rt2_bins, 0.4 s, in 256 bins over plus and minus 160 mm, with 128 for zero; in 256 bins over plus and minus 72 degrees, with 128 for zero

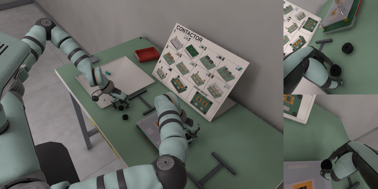R 624 -149 920, 0 0 -100, 76 -65 0, 13, tips 13 21 104, 13 57 105, 5 37 61. L 484 163 873, 0 0 -100, -87 49 0, 26, tips 13 -13 105, 12 -66 106, 5 -37 62. Base. Camera 211 -488 1647, 36 61 -70, 86 -51 0

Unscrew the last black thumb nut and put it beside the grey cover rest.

0 128 128 128 129 128 192 255 129 132 127 129 124 127 128 128 126 128 128 128 128 128 128 174 128 128 128 128 128 128 128 128 128 128 128 128
